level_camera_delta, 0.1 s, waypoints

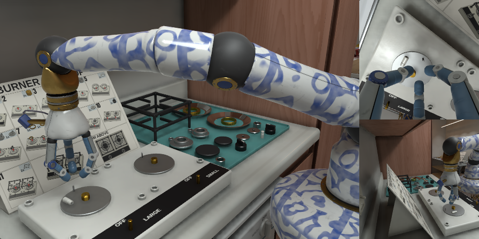R -236 362 632, 0 100 0, 59 0 81, 23, tips 0 -19 146, 17 10 147, -17 10 146. Base. Camera 472, -1 36 93, 100 2 0

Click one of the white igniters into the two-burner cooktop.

R498500491517502506501t500500500i500500500m500500500 B500500500
